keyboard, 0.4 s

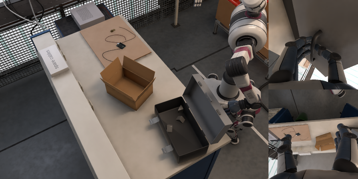R 341 1190 1719, -27 95 -15, 48 0 -88, 126, tips 0 -75 145, 23 74 147, 0 74 147, -23 74 147. L 412 1443 907, -92 40 0, -40 -91 -13, 5, tips 0 11 142, 23 -8 145, 0 -12 146, -23 -14 146. Camera 2525, -5 79 61, 100 7 0

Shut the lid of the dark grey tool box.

L> a27 r26 s9 i3 q1 l9 x5 thumb 0 1 2
